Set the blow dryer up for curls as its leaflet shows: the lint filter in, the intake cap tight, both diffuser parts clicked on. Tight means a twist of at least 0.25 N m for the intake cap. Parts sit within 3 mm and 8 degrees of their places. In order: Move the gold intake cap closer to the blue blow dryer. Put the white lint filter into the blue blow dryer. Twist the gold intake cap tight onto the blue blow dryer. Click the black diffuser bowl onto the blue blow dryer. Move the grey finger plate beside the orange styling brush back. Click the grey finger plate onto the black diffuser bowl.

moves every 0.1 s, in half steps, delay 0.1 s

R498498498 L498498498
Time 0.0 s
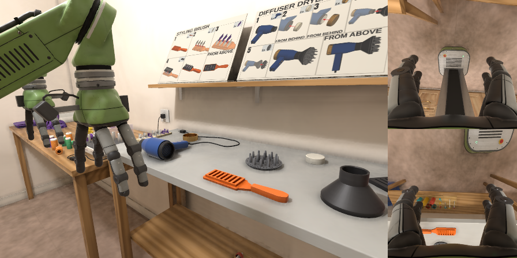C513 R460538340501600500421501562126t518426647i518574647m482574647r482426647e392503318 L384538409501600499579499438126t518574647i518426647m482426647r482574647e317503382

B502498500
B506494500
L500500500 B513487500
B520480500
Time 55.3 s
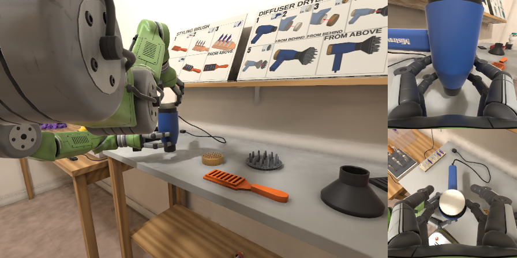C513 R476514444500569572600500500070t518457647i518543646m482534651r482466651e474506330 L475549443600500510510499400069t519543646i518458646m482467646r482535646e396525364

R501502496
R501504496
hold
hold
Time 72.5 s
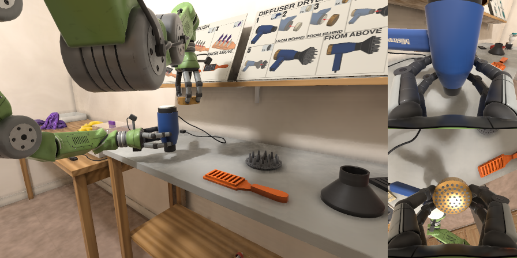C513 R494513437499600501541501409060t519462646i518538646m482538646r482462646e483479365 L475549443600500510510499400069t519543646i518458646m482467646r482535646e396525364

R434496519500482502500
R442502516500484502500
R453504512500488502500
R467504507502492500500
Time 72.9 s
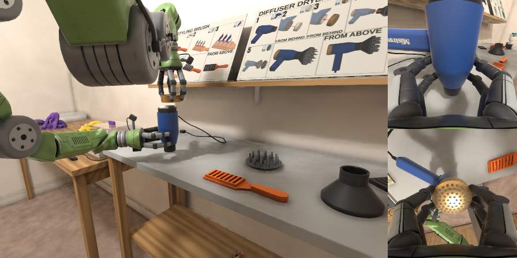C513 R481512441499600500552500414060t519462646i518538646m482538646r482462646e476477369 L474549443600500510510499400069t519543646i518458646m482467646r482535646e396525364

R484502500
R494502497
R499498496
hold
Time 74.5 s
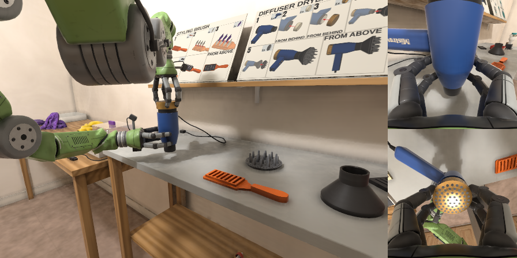C513 R476518443499600500556501417060t519462646i518538646m482538646r482462646e474480370 L475549443600500510510499400069t519543646i518458646m482467646r482535646e396525364

R501502496i501460487m501459486r501541486
R499504496i501460487m501459486r501541486
R501506496i501460487m501459486r501541486
R499506496i501460487m501459486r501541487
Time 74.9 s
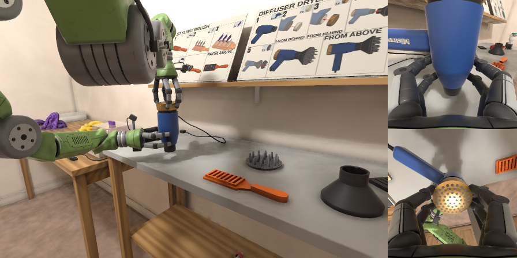C513 R476519443499600500556501417060t519462646i518538646m482538646r482462646e474481369 L475549443600500510510499400069t519543646i518458646m482467646r482535646e396525364

R499504496i501460487m501459486r501541487
R499502496t499528493i502460487m501459486r501541486
R501502496i502460487m502459486r502541486
R501502496i502460487m502459487r502541487
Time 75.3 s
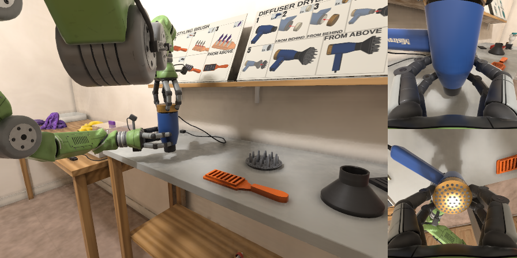C513 R476521443499600500556501417060t519462646i518538646m482538646r482462646e474481369 L475550443600500510510499400069t519543646i518458646m482466646r482535646e396525364

Ri502460487m502459486r502541487
Ri502460487m502459486r502541487
Ri502460487m502459486r502541487
R499502496500502500500i502460487m502459486r502541487
R499502496500512500500i502460487m502459486r502541487
R499502496500524500500i502460487m502459486r502541487
R499502494500538500500i502460487m502459486r502541487
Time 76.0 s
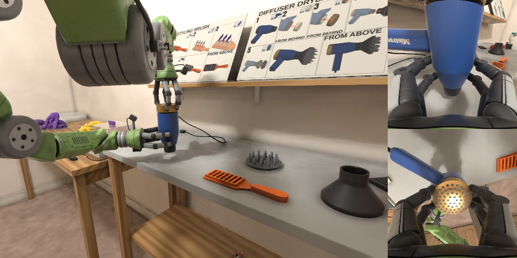C513 R476521443499600500551501414060t519462646i518538646m482538646r482462646e474481369 L475550443600500510510499400069t519543646i518458646m482466646r482535646e396525364

R501502494502552500500i502460487m502459486r502541487
R501502496502566500500i502460487m502459486r502541487
R499502496500574500500i502460487m502459486r502541487
R499502496500576500500i502460487m502459486r502541487
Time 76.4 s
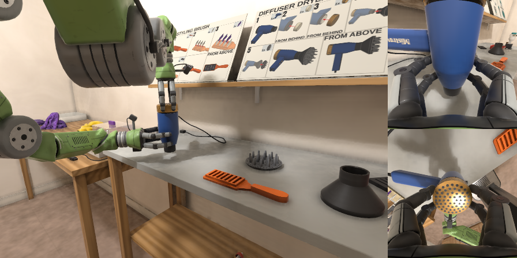C513 R476521443499600501514501401060t519462646i518538646m482538646r482462646e475480368 L475550443600500510510499400069t519543646i518458646m482466646r482535646e396525364

R499502496500576500500i502460487m502459486r502541487
R501502496500578500500i502460487m502459486r502541487
R501502496500578500500i502460487m502459486r502541487
R501504496500578498500i502460487m502459486r502541487
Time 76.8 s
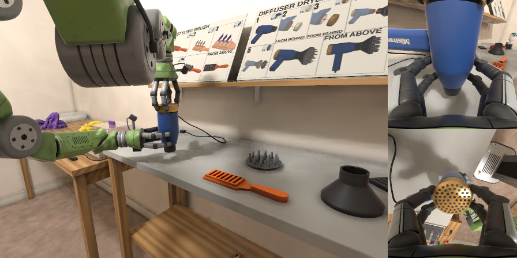C513 R475521443499600501459500409060t519462646i518538646m482538646r482462646e475476368 L475550443600500510510499400069t519543646i518458646m482466646r482535646e396525364

R499502496502578498500i502460487m502459486r502541487
R499502496502578500500i502460487m502459486r502540487
R501502496500578500500i502460487m502459486r502541487
R501502496500576500500i502460487m502459486r502541487
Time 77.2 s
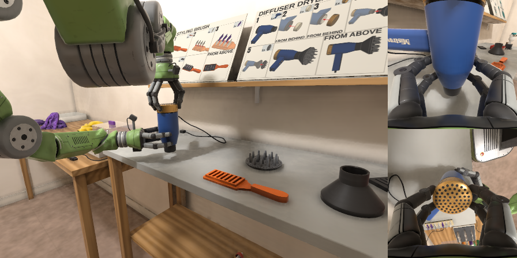C513 R475521443500600501417501444060t519462646i518538646m482538646r482462646e474473367 L475550443600500510510499400069t519543646i518458646m482466646r482535646e396525364

R501502496500576498500i502460487m502459486r502541487
R499502496500578498500i502460487m502459486r502540487
R499502496500578500500i502460487m502459486r502541487
R501502496502578500500i502460487m502459486r502541487
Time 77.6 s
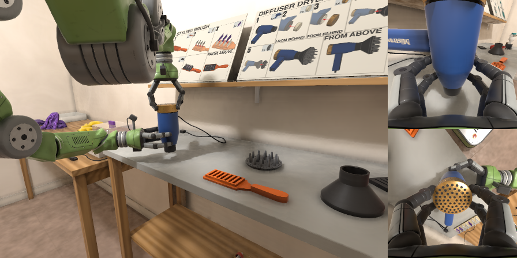C513 R475521443501600500400501496060t519462646i518538646m482538646r482462646e474469366 L475550443600500510510499400069t519543646i518458646m482466646r482535646e396525364

R501502496502578500500i502460487m502459486r502541487
R501502494500578498500i502460487m502459486r502541487
R501504494500578498500i502460487m502459486r502541487
R499504496500578500500i502460487m502459486r502541487
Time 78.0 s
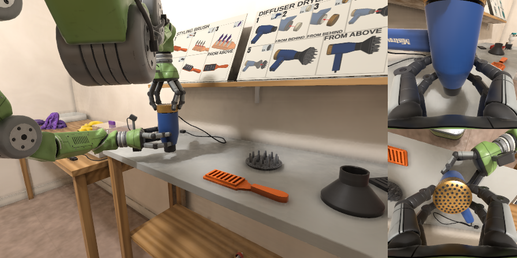C513 R475521443501600500414501550060t519462646i518538646m482538646r482462646e474469366 L475550443600500510510499400069t519543646i518458646m482467646r482535646e396525364

R499502496500576500500i502460487m502459486r502541487
R501502496500576500500i502460487m502459486r502541487
R501504496500576500500i502460487m502459486r502541487
R501504496500572500500i502460487m502459486r502541487
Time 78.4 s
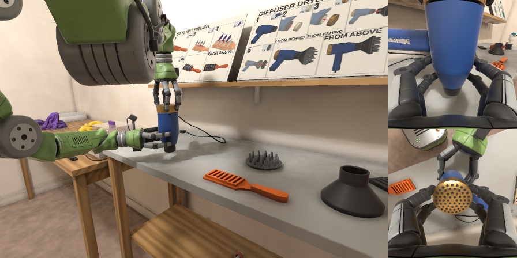C513 R475521443501600500453501588060t519462646i518538646m482538646r482462646e474469366 L475550443600500510510499400069t519543646i518458646m482466646r482535646e396525364

R501502496500566500500i502460487m502459486r502541487
R499502496500558500500i502460487m502459486r502541487
R499502496500552500500i502460487m502459486r502541487
R499502496500546500500i502460487m502459486r502541487
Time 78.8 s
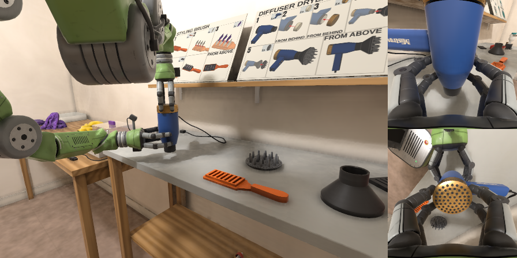C513 R475521444500600499496501600060t519462646i518538646m482538646r482462646e474468366 L475550443600500510510499400069t519543646i518458646m482466646r482535646e396525364

R501502496500540500500i502460487m502459486r502541487
R501502494502536500500i502460487m502459486r502541487
R501504494502532498500i502460487m502459486r502541487
R499502496500528498500i503460487m502459486r503541487
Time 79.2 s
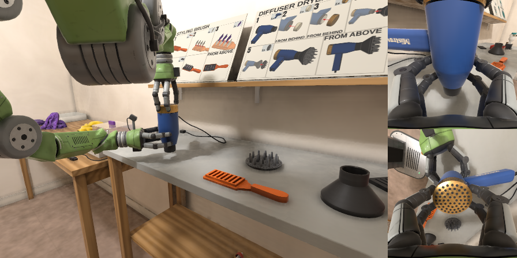C513 R475521444500600499524501597060t519462646i518538646m482538646r482462646e474469366 L475550443600500510510499400069t519543646i518458646m482466646r482535646e396525364

R499502496500526500500i503460487m503459486r503541487
R499504496500524500500i503460487m503459486r503541487
R501504496500524500500i503460487m503459486r503541487
R501502496500524500500i503460487m503459486r503541487
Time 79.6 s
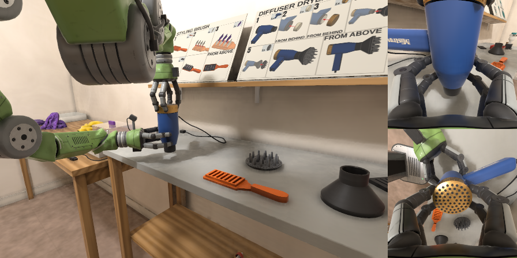C513 R475522444500600499539501592060t519462646i518538646m482538646r482462646e474469366 L475550443600500510510499400069t519543646i518458646m482466646r482535646e396525364

R501502496500524500500i503460487m503459486r503541487
R501502496502524500500i503460487m503459486r503541487
R499502496502526500500i503460487m503459486r503541487
R499504494500526498500i503460487m503459486r503541487
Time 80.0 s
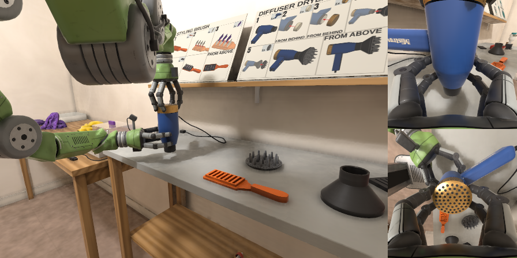C513 R475522444500600499556501583060t519462646i518538646m482538646r482462646e474468366 L475550443600500510510499400069t519543646i518458646m482466646r482535646e396525364

R501504496500524498500i503460487m503459486r503541487
R501502496500524500500i503460487m503459486r503541487
R501502496500524500500i503460487m503459486r503541487
R501502496500524500500i503460487m503459486r503541487
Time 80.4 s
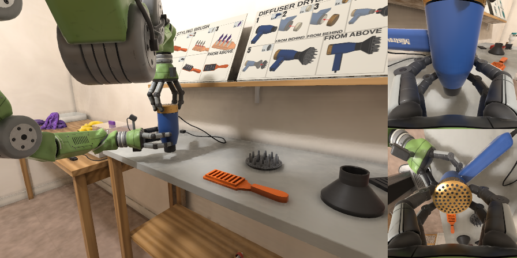C513 R475522444500600498570501572060t519462646i518538646m482538646r482462646e474468366 L475550443600500510510499400069t519543646i518458646m482466646r482535646e396525364

R499502496500526500500i503460487m503459486r503541487
R499504496502526500500i503460487m503459486r503541487
R499504494502524498500i503460487m503459486r503541487
R501502494500524498500i503460487m503459486r503541487
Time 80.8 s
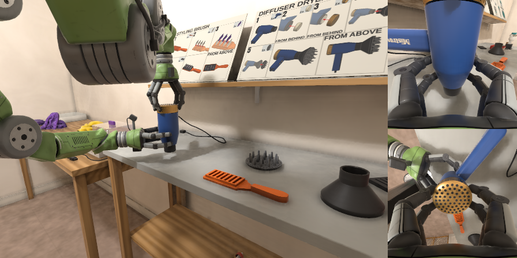C513 R475522444499600499581501558060t519462646i518538646m482538646r482462646e474469366 L475550443600500510510499400069t519543646i518458646m482466646r482535646e396525364

R501502496500524500500i503460487m503459486r503541487
R501502496500524500500i503460487m503459486r503541487
R501504496500524500500i503460487m503459486r503541487
R499504496500526500500i503460487m503459486r503541487
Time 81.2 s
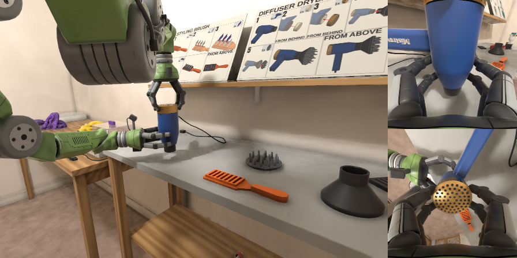C513 R476522444499600499590501544060t519462646i518538646m482538646r482462646e474469366 L475550443600500510510499400069t519543646i518458646m482466646r482535646e396525364

R499502496500526500500i503460487m503459486r503541487
R499502494500524498500i503460487m503459486r503541487
R501502494500524498500i503460487m503459486r503541487
R501504496500524500500i503460487m503459486r503541487
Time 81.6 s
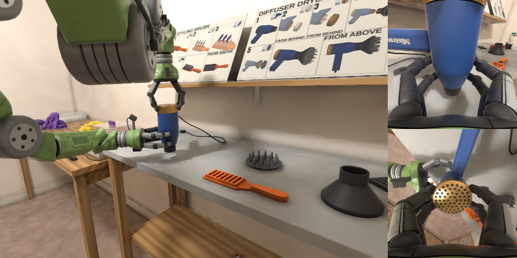C513 R476522444499600499596501527060t519462646i518538646m482538646r482462646e474468367 L475550443600500510510499400069t519543646i518458646m482466646r482535646e396525364

R501504496500524500500i503460487m503459486r503541487
Ri503460487m503459486r503541487
Ri503460487m503459486r503541487
R499502496500502500500i503460487m503459486r503541487
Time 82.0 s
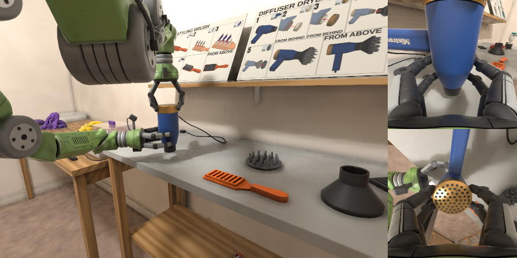C513 R476522444499600499599501515060t519462646i518538646m482538646r482462646e474469367 L475550443600500510510499400069t519543646i518458646m482466646r482535646e396525364

Ri503460487m503459486r503541487
Ri503460487m503459486r503541487
Ri503460487m503459486r503541487
R501504494502508500500i503460487m503459486r503541487
R501502494502516500500i503460487m503459486r503541487
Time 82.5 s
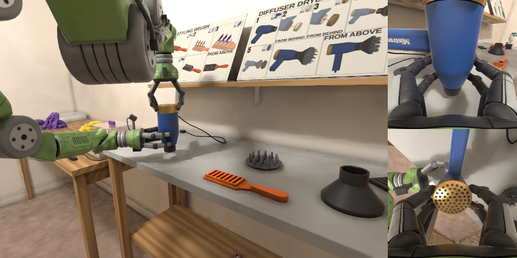C513 R476522444499600499599501514060t519462646i518538646m482538646r482462646e474468367 L475550443600500510510499400069t519543646i518458646m482466646r482535646e396525364

R501502496500520498500i503460487m503459486r503541487
R499504496500520498500i503460487m503459486r503541487
R499504496500520500500i503460487m503459486r503541487
R501502496500520500500i503460487m503459486r503541487
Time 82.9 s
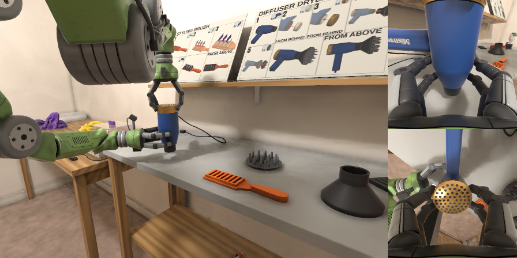C513 R476522444499600499600501502060t519462646i518538646m482538646r482462646e474469366 L475550443600500510510499400069t519543646i518458646m482466646r482535646e396525364

R501502496500520500500i503460487m503459486r503541487
R501504494500520500500i503460487m503459486r503541487
R499504494500520500500i503460487m503459486r503541487
R499502496500518498500i504460487m503459486r503541487
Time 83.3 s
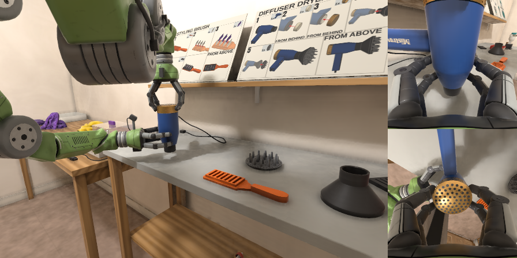C513 R476522444499600499599501488060t519462646i518538646m482538646r482462646e474469366 L475550443600500510510499400069t519543646i518458646m482466646r482535646e396525364

R499502496500518498500i504460487m503459486r504541487
R501502496500520500500i504460487m504459486r504541487
R501504496500520500500i504460487m504459486r504541487
R501504494500520500500i504460487m504459486r504541487
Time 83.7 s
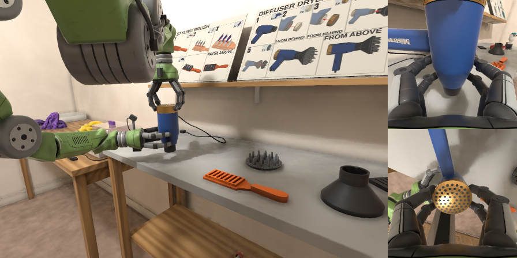C513 R476522443499600499597501475060t519462646i518538646m482538646r482462646e474469366 L475550443600500510510499400069t519543646i518458646m482466646r482535646e396525364

R499502494500520500500i504460487m504459486r504541487
R499502496500520500500i504460487m504459486r504541487
R499502496500520500500i504460487m504459486r504541487
R499504496500518500500i504460487m504459486r504541487
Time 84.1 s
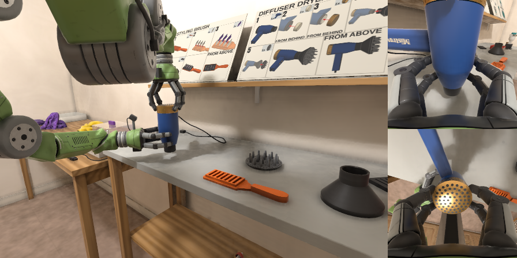C513 R476522443499600499592501461060t519462646i518538646m482538646r482462646e474469366 L475550443600500510510499400069t519543646i518458646m482466646r482535646e396525364

R501504496500512500500i504460487m504459486r504541487
Ri504460487m504459486r504541487
Ri504460487m504459486r504541487
Ri504460487m504459486r504541487
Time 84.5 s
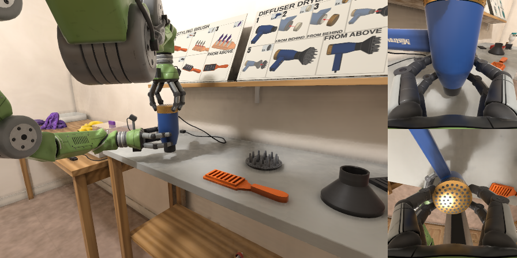C513 R476522443498600499588501453060t519462646i518538646m482538646r482462646e475469367 L475550443600500510510499400069t519543646i518458646m482466646r482535646e396525364

Rt499521496i503469492m503468491r503532492
R499502494t500507499i501489499m501489499r501511499e500512500
Rt500499500i500501500m500500501r500500501e500514500 Li501542488m501540484r501459484
Rt500499500i500501500m500501500r500499500 Li501541488m501540484r501459484
Rt500499500i500501500m500501500r500499500 Li501541488m501540484r501459484
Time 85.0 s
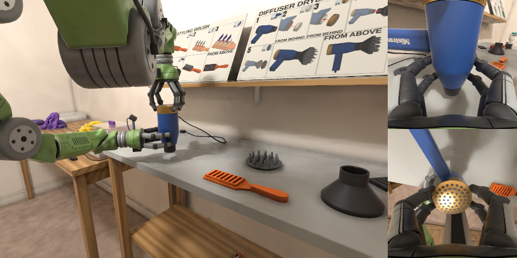C513 R476522443498600500588501453063t519461646i518539646m482539647r482460647e474470366 L475550443600500510510499400069t519543646i518458646m482466646r482535646e396526364

Rt500498500i500502500m500502500r500499500
Rt500495500i500505500m500505500r500496500 Li501541488m501540484r501459484
R501500496t499493500i500507500m500507500r500493500 Li501541488m501540484r501459484
Ri500505500m500505500r500495500 Li501541488m501540484r501459484
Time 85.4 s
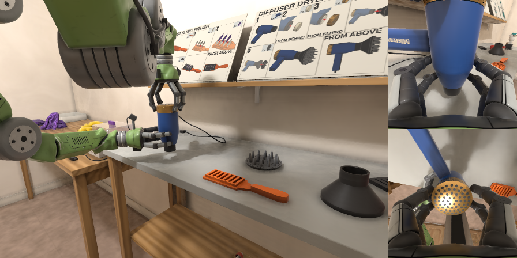C513 R476522443498600499588501453071t519456646i518544646m482543647r482457647e474470366 L475549443600500510510499400069t519543646i518458646m482467646r482535646e396526364

Rt500498500 Li501541488m501540484r501459484
Li501541488m501540484r501459484
Li501541488m501540484r501459484
R499496496e500510502 Li501541488m501540484r501459484e500498502
Re498514502 Li501541488m501540484r501459484e500496502
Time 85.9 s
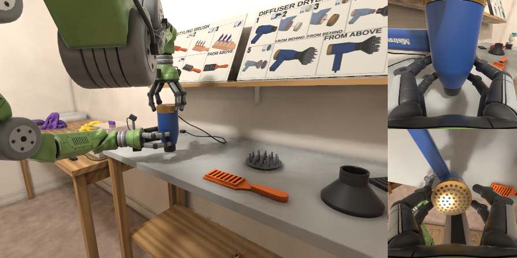C513 R476522443498600499588501453078t519453646i518547646m482547647r482453647e475470367 L475549443600500510510499400069t519543646i518458646m482467646r482535646e396526364

R499498496500496500500 Li501541488m501540484r501459484
R499498496500478500500 Li501541488m501540484r501459484
R499498496502452500500 Li501541488m501540484r501459484
R499498496502424500500 Li501541488m501540484r501459484
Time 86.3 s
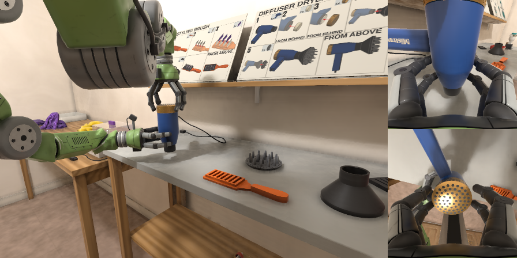C513 R476522443499600499593501463078t519453646i518547646m482547647r482453647e474472367 L475549443600500510510499400069t519543646i518458646m482467646r482535646e396526364

R499496496500406500500 Li501541488m501540484r501459484
R499496496500396500500 Li501541488m501540484r501459484
R499498496500392500500 Li501541488m501540484r501459484
R499500496500390500500 Li501541488m501540484r501459484
